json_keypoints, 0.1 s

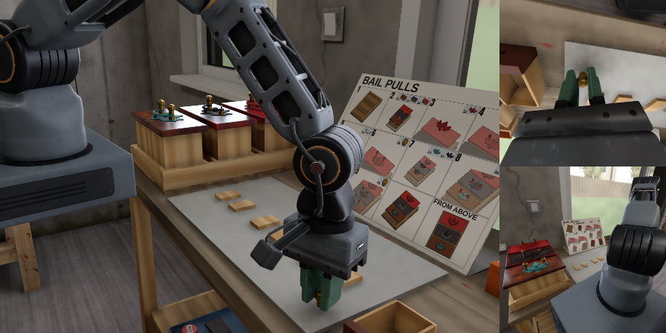R 284 -463 36, 0 0 -100, -23 97 0, 17. Base. Camera -81 -795 376, 56 76 -32, 80 -60 0
{"arm": {"points": [284.1, -462.7, 156.2, 288.7, -481.0, 36.2, 280.2, -444.7, 36.1]}, "base": [0.0, 0.0, 0.000]}

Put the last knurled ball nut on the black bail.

{"arm": {"points": [290.2, -446.2, 178.1, 293.6, -456.0, 58.1, 287.5, -436.7, 58.0]}}
